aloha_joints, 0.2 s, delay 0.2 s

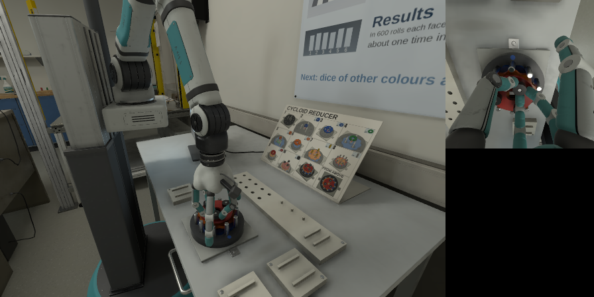R joints 65 38 117 0 24 156, 254 -410 82, 0 0 -100, -76 65 0, 19, tips 0 -17 145, 89 -29 145, 10 14 146, -10 14 146, -90 -29 145. Torso joints 671. Base. Camera 162 -835 436, 25 90 -37, 96 -28 -3
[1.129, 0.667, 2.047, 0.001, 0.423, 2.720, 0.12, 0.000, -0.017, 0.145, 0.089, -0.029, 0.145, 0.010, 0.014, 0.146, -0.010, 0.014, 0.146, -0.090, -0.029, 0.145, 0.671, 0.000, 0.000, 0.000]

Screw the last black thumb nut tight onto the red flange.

[1.130, 0.667, 2.046, 0.001, 0.425, 2.776, 0.14, 0.000, -0.019, 0.145, 0.091, -0.029, 0.145, 0.011, 0.015, 0.146, -0.011, 0.015, 0.146, -0.089, -0.029, 0.145, 0.671, 0.000, 0.000, 0.000]
